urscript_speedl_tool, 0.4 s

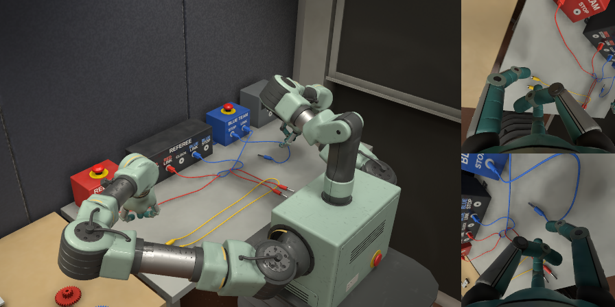R 197 921 1587, -44 86 27, 73 52 -45, 33, tips 0 28 103, 20 12 147, -20 11 147. L -250 862 1084, -15 87 48, -25 -50 83, 34, tips 0 -29 102, 20 -11 147, -19 -11 147. Base. Camera 1027, 0 53 85, 100 -1 0

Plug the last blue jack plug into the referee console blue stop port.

speedl(in_tool([0.001, -0.008, 0.087, -0.01, -0.01, 0.00]), a=5) # right
rq_move(195) # right
set_thumb([0.000, 0.000, 0.000]) # right
set_index([0.000, 0.000, 0.000]) # right
set_middle([0.000, 0.000, 0.000]) # right
speedl(in_tool([0.000, 0.000, 0.000, 0.00, 0.00, 0.00]), a=5) # left
rq_move(196) # left
set_thumb([0.000, 0.000, 0.000]) # left
set_index([0.000, 0.000, 0.000]) # left
set_middle([0.000, 0.000, 0.000]) # left
set_base([0.000, 0.000, 0.000])
